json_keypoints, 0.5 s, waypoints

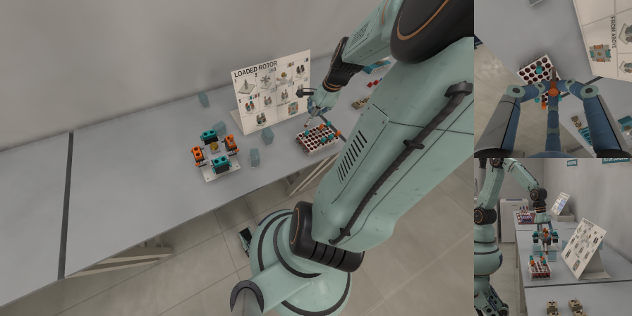R 335 -305 192, 12 -13 -98, 52 -83 18, 10, tips 0 -13 146, 12 7 146, -11 7 146. Base. Camera 31 182 665, 45 -21 -87, -42 -91 0
{"arm": {"points": [320.5, -289.2, 310.2, 327.2, -292.3, 189.5, 343.2, -317.7, 194.9], "thumb": [0.0, -13.0, 145.8], "index": [12.2, 6.8, 145.6], "middle": [-10.8, 6.7, 146.1]}, "base": [0.0, 0.0, 0.000]}

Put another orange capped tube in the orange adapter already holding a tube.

{"arm": {"points": [373.3, -118.6, 359.5, 380.2, -122.8, 239.3, 392.7, -138.1, 242.2], "thumb": [0.0, -1.1, 139.9], "index": [-1.8, -1.2, 137.5], "middle": [5.1, -3.3, 136.2]}, "base": [-0.1, 0.0, 0.000]}
